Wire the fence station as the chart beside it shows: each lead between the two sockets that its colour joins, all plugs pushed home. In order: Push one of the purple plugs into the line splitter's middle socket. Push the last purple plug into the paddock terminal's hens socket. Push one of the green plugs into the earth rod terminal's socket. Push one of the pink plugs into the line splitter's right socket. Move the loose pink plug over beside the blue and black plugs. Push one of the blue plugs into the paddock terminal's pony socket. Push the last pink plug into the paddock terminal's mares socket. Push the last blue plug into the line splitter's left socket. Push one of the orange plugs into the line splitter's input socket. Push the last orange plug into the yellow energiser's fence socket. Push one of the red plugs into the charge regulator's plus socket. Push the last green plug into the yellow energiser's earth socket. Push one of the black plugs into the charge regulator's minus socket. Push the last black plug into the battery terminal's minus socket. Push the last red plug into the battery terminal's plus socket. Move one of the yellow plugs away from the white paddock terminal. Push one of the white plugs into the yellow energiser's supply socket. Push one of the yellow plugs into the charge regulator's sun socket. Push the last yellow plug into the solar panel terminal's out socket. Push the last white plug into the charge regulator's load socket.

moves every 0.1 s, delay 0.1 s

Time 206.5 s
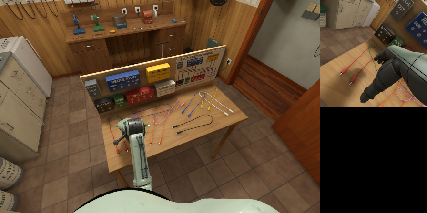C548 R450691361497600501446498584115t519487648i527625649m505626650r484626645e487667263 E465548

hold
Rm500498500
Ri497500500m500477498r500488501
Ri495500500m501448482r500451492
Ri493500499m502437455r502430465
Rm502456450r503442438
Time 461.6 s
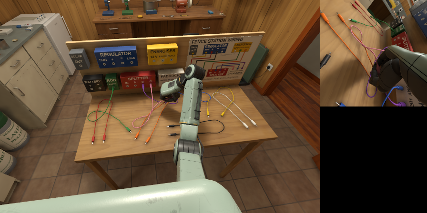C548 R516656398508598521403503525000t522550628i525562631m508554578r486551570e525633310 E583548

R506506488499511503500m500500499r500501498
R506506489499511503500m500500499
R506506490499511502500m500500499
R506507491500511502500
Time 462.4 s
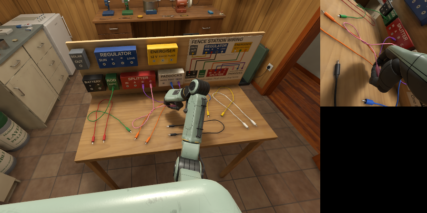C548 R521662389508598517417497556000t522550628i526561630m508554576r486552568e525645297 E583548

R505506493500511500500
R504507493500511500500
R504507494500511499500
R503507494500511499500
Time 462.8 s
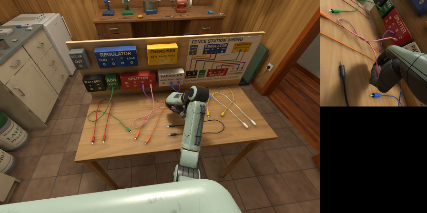C548 R523665386511598515428497569000t522550628i526561630m508554576r486552568e524650291 E583548

R503507494500511499500
R503508494500511500500t501507496i501491495m500500499
R503508496500511500500i501492495
R503509497500511499500t501505497i500494496
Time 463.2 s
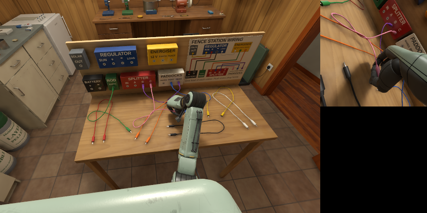C548 R524668383513598513441497581000t523550628i527560630m508554576r486552568e522654286 E583548

R503509497500510499500t501504498i500495497
R502509497500509500500
R502507498500507500500
R501506499500505500500t501501499i500500499m500500501
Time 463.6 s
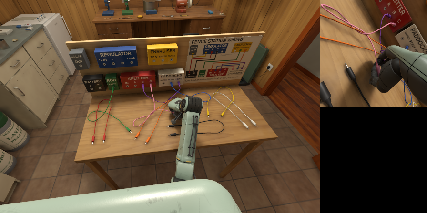C548 R525672382515598510454498589000t522549628i526560630m508554575r486552568e520656282 E583548

R500504500500503500500i499500499m500499505r500498503
R500502500500502499500t501502499m500499507r500498505
Rt501504499i500497498m500500504r500499503
Rm500501499r500501499
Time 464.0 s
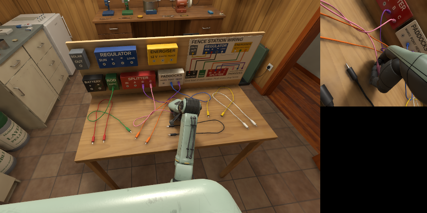C548 R525674382517598509458498591000t522549628i525562630m509553581r486550571e519657280 E583548

Rm500500497r500501497
Rm500500497
Rm500500498
hold
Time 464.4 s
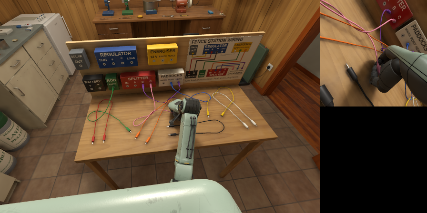C548 R525674382517598509458498591000t522550628i525562631m509553578r486551569e519657280 E583548

R500500500t501500499i500500498m500500501r500500501
Rt501491501i499509500m500500502r500498505
Rt501484502i498517500m499499509r500500508
Rt500483501i498517500m499499506r500499507
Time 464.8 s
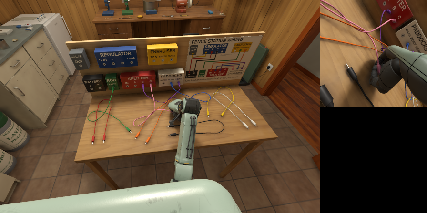C548 R525674382517598510458498591000t523545628i525567630m509553579r486549572e519657280 E583548

Rt499488501i498513500r500499506
Rt500494500i499507500m500500504
Rt500498500i499504500m500500507
Ri500499500m500500505
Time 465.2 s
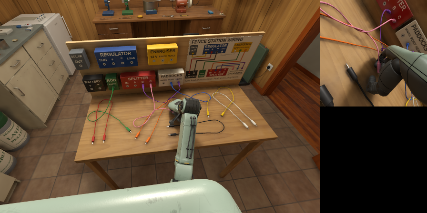C548 R525674382517598509458498591018t522530629i523584630m508552587r486548579e519657280 E583548

hold
hold
Rm500501500
Ri500499500
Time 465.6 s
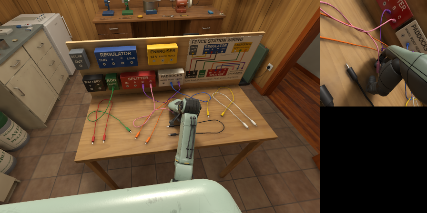C548 R525674382517598509458498591018t522530629i523583631m508552590r486548580e519657280 E583548

hold
hold
Rm500500499
hold
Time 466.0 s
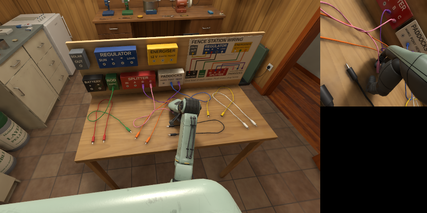C548 R525674382517598510458498591018t522530629i523582631m508553590r486548580e519657280 E583548

Ri500499499
hold
Ri500501500
Ri500501501m500500501
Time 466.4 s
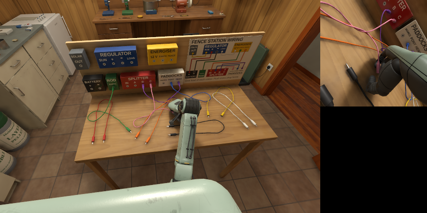C548 R525674382517598510458498591017t522531629i523582630m508553589r486548580e519657280 E583548

R500498500t500497500i500503501
R500495500t500493501i499506500
R499492500t499491503i498509502
R499490500t497490509i498510508
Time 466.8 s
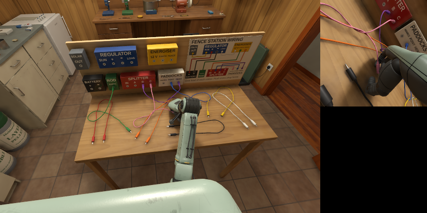C548 R525672382517598510458498591025t522526630i522587631m508553590r486548580e519657281 E583548

R500490500t496490513i498507512
R501492500t499491514i499505513
R501494499
R500496499t501497504i500503504
